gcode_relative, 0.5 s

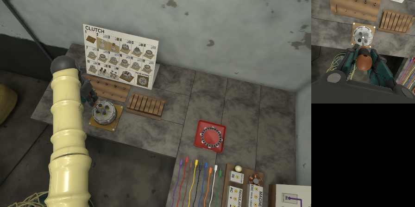R 760 -162 284, 1 -3 -100, 2 -100 3, 31. Base. Camera 542 -581 1071, 37 17 -91, 41 -91 0

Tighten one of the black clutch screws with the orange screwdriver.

G91 G1 X3.4 Y11.5 Z-4.5 A0.7 B-0.2 C0.0 S0.0
